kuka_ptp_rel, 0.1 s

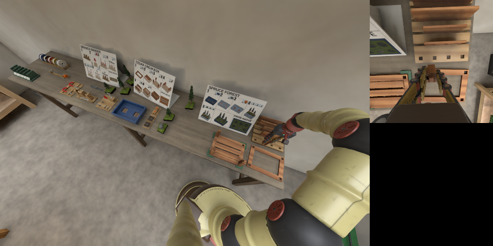R joints 3 23 30 86 0 39 -19, 629 -31 126, 1 -1 -100, 28 -96 1, 25. Torso joints 305. Base. Camera 30 232 928, 37 30 -88, 62 -78 0

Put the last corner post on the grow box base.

PTP_REL {A1 -2.11, A2 -1.88, A3 0.90, A4 2.31, A5 -0.03, A6 -1.32, A7 2.13}
GRIP(0.1)
